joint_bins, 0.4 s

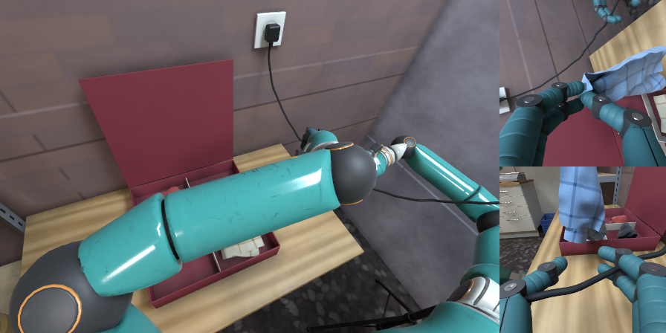R joints 27 80 13 97 150 -73 14, 469 -294 906, 13 96 -26, 99 -13 0, 36, tips 0 -27 146, 12 26 147, -12 26 147. L joints 149 46 -69 110 77 -72 67, 484 -132 1089, 61 -50 -61, -47 39 -79, 0, tips 0 6 143, 12 -6 145, -12 -6 145. Torso joints 310. Base. Camera 252 191 1447, 53 -39 -75, -51 -85 8

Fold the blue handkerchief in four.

128 128 128 128 128 128 128 72 128 128 128 128 128 128 128 128 128 119 125 123 137 119 129 137 1 128 128 128 128 128 128 128 128 128 128 128 128 128
